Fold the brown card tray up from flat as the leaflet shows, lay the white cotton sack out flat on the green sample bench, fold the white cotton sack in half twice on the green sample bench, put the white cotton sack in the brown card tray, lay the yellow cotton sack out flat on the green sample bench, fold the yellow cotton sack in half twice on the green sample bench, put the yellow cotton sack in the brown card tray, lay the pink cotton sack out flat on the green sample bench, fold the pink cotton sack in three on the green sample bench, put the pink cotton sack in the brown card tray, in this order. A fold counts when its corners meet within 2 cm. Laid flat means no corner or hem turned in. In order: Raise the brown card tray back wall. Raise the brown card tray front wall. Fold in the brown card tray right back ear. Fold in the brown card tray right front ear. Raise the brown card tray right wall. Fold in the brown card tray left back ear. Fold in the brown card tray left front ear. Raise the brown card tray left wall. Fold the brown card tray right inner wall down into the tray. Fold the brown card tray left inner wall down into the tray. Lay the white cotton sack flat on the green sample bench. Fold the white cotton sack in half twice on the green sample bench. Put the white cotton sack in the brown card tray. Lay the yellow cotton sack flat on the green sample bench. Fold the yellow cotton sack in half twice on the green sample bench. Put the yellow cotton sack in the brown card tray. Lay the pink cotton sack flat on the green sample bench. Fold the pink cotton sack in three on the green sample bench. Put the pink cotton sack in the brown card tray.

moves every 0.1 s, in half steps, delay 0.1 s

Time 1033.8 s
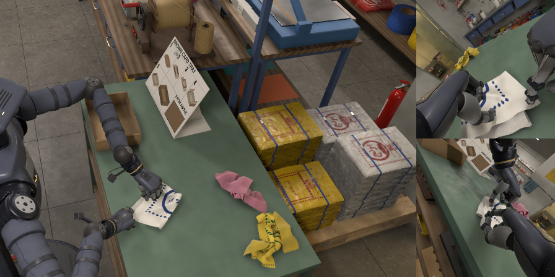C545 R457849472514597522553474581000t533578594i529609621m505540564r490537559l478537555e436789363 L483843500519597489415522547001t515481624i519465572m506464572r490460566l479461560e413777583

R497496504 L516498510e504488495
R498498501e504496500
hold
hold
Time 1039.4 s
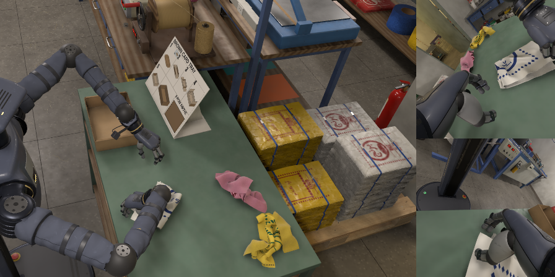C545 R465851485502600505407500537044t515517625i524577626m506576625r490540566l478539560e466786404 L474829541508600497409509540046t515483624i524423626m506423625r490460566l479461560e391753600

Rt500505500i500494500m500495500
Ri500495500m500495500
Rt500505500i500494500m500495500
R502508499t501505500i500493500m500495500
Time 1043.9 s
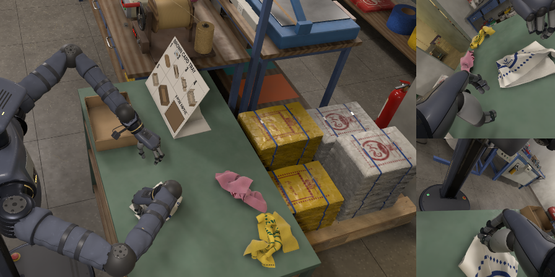C545 R474837479502600505407500537000t515546623i525550625m506549625r490542558l479541553e465780401 L474829541508600497409509540046t515483624i524423626m506423625r490460566l479461560e391753600

Rt501513494i496493497m499493496l500500499
Rt500512495i497493497m498494496r499500500
Rt501514494i497491496m498493496
Rt501515493i497490496
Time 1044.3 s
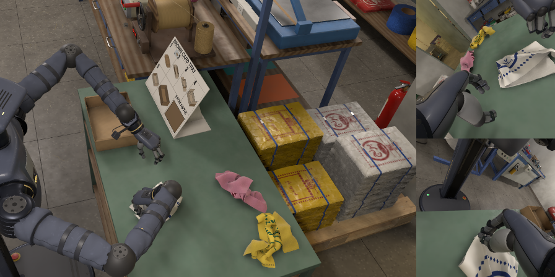C545 R474837479502600505407500537000t516546623i524551626m507549625r490542557l478541552e465780401 L474829541508600497409509540046t515483624i524423626m506423625r490460566l479461560e391753600

Rt501517493i497490496m499492496
Ri497489496m499492496
R505496493500508500500t501515494i497490496e498492492
R512488485498520501500t501509496i497493497m499495497e494486479
R521478476498532501500t500507497i498494497m499496497r500500501l500500501
R528474468499542503500t500509496i498493497m499495497
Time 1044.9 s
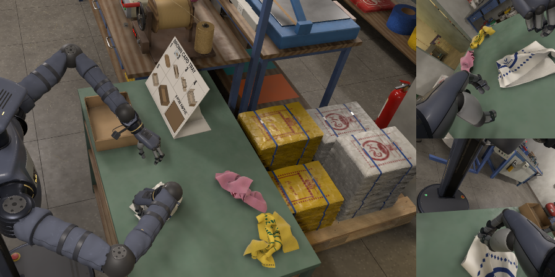C545 R475835478502600504410500544000t516547623i524551626m507549625r490542557l478541552e465779399 L475829541508600497409509540046t515483624i524423626m506423625r490460566l479461560e391753600

R531472464497546504500t501515494i497490497m499492496
R531472464496548502500t502517492i496490496m499491495
R531472464496548502500t501512494i497492496m499493496r500500499l501500499 L499500498
R531476464498546501500t500505498i498495498m500497498r501500500l501500500e476482456 L498502492499500498500
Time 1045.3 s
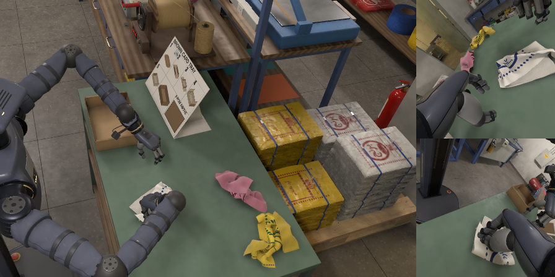C545 R481830470501600501430500571000t516547623i524550626m506549625r490542558l478541553e460776388 L475829541508600497409509540046t515483624i524423626m506423625r490460566l479461560e391753600

R527492460498546501500t501506498r500500501l501499501 L495510464498498496500
R519506454500546500500t501508497m500497498 L494518436497496495500
R517520449500546500500 L492522414498496492500
R516524447500548500500r500500501l500500501 L490524406497496490500e545548475
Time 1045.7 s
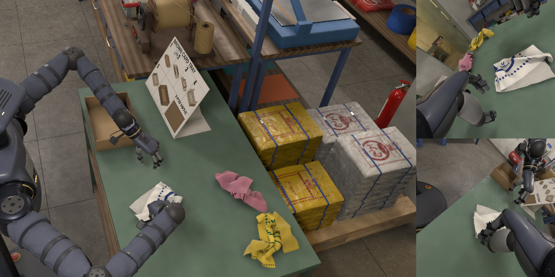C545 R487827461500600500459500591000t515545624i524549625m506549625r490542559l479540553e453774378 L474831534510599496409511539046t515483624i524423626m506423625r490460566l479461560e394756599

R515526450500548500500t501510497i498496498m500496498 L489524404495496491500e550550466
R513526451500546500500 L491524403495494491500e552556460
R513526451500546500500t501510496i498495498 L489526403495494491500e552562453
R513524451500546500500t501507497i499497498m500497498e474500480 L489526404497496490500e551558450
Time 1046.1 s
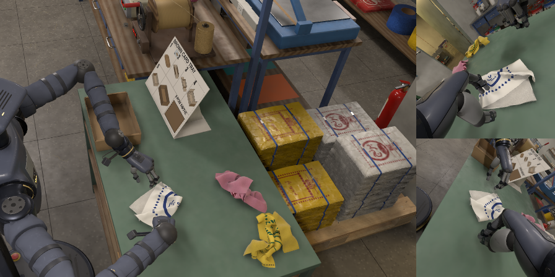C545 R490833450500600500493500600000t515545624i523549625m506549625r490542560l478540554e444775367 L472836513517598494408518535046t515483624i524423626m506423625r490460566l479461560e404767592

R510520459500538500500 L491520421498496492500e541546452
R507514470502528499500t501510496i499496498m499496497 L494514445497496495500e529534460
R503508485502516499500t501512495i499495497m499495497 L496508471
Rt502513495i498494497m499494497r500500499l500500499 L498504492499500498500
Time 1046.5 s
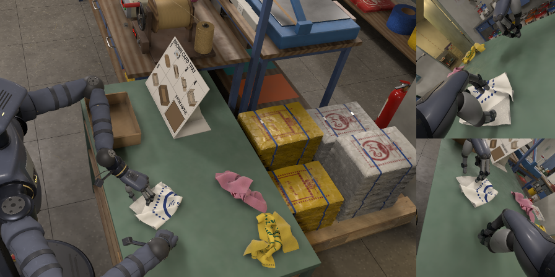C545 R493837441500600500522500598000t515545624i523549625m506549625r490542560l478540554e436775361 L470841495522597492408524532046t515483624i524423626m506423625r490460566l479461560e413777582

hold
Rt502510496i498496498m500495498
Rt502511496i498495498l501500500
Rt502512496m500495497
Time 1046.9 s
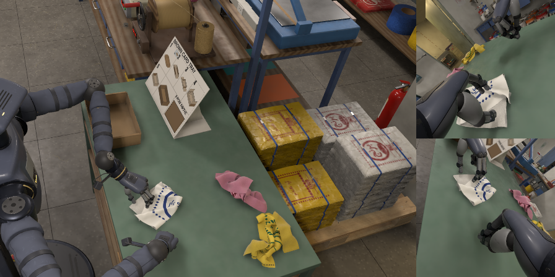C545 R493838441500600501524499597000t514545623i523549625m505549625r490542559l478540553e436775361 L470841494523597492408525531046t515483624i524423626m506423625r490460566l479461560e414778581

Rt502511496i499495498
Rt502509496i499496498m500496497 L500500500
Rt502509497m500496498
Rt501508497i499497498m500497498r500500501
Rt502510496i498496498m500496498
Rt501509497i499496498
hold
Rt502511496i499495498m500495497
Rt501505498i499498499m500498499
Rt501503499i499499499m500499499r500499501l500500501
Rr500499502l500499502
Rt501508497i499497498m500497498
Rt501509497m500496498r499500500l500500501
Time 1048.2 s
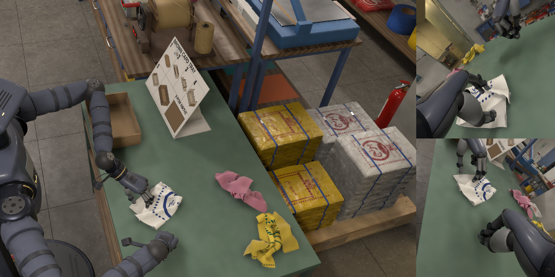C545 R493838441500600501524499597000t515544624i524548625m506549625r490541561l478539555e436775361 L470841494523597492408525532046t515483624i524423626m506423625r490460566l479461560e414778581

Rr500500499l500501499
Rt501507498i499498499
Rt501505498i499499499m500498499l501500500
Rt501504498r500500501
Rt501505498l501499501
Rt501509497i498497498m500496498l500500501
Rt501511496i498496498m500495497r500500499l500500499
Rl500501499
Ri499495498m499495497r500501498
Rl500501499
hold
Rt501509497i499497498m500496498
hold
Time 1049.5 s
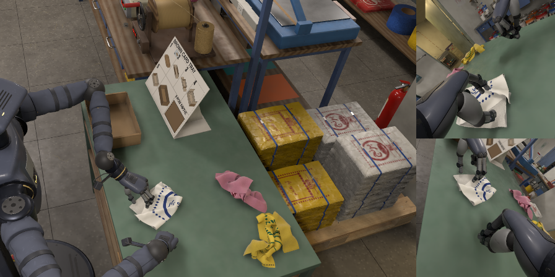C545 R493838441500600501524499597000t515545624i524548625m506549625r490542560l478541554e436775361 L470841494523597492408525532046t515483624i524423626m506423625r490460566l479461560e414778581

Rt501508497
Rt501506498i499498499m500497499l501499501
Rr500499501
Rt501506498
Rt501505498i499499499m500498498r500499502l500500501
Rl500500501
Rt501507498i499498499m500497498l500500501
Rt502512495i498495497m499495497r500501500
R494502514497504499500t502513495m499494497r500501498l500500499 L498500501
R485506537496508500500t502512496i499496498 L499502503
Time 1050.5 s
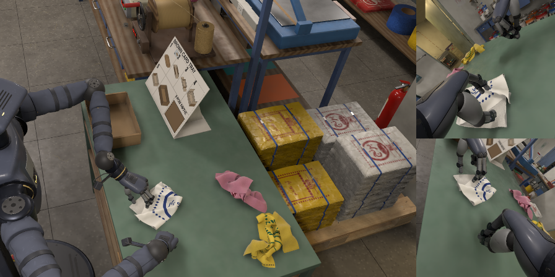C545 R493838441500600500525500597000t515545624i523548625m506549625r490541561l479540556e436775361 L470841494523597492408525532046t515483624i524423626m506423625r490460566l479461560e414778581

R475508565495514503500t502514495i498494498m500494497l500501498 L498504505499500498500
R465512585493520504500t502511496i498495498r499500499 L497506508498500496500
R461514599492524502500t501507497i499497498m500497498 L496506506498500496500
R460514601494524501500t501508497i499496498m500496498 L496506506498500496500
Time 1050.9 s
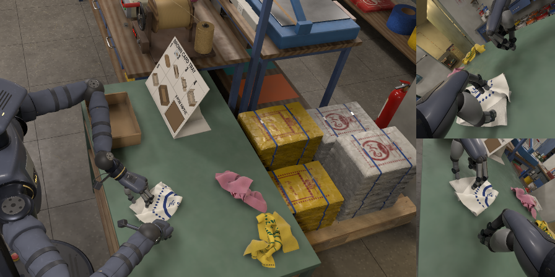C545 R487840456498600496536505593000t515545624i523549625m506549625r490541559l478541554e441775365 L470842495525597491409526531046t515483624i524423626m506423625r490460566l479461560e413780582

R460512597495524503500t501510496 L498506505
R463514591493524504500t501509497e561506579 L498508505500500496500
R473518570494518501500t501508497m499496498e548502568 L497510504
R485522541497510499500t501507497i499497498r500500501l501499501e527508545 L497514504
